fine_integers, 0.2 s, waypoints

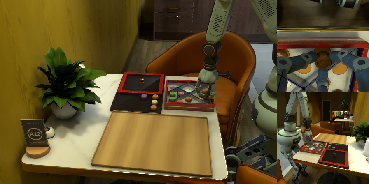R 270 -33 798, 0 0 -100, 35 93 0, 25, tips 0 -20 147, 18 11 147, -17 10 147. Base. Camera 216 1231 1538, 26 -82 -50, -96 -29 -2
26986,-3250,79758,-5656,-30858,-35,2457,0,-1994,14665,1790,1055,14684,-1746,1003,14684,0,0,0

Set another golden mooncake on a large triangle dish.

27027,-3258,79781,-5657,-30859,-36,3243,0,-2287,14679,2077,1229,14719,-2026,1174,14712,66,2,-1
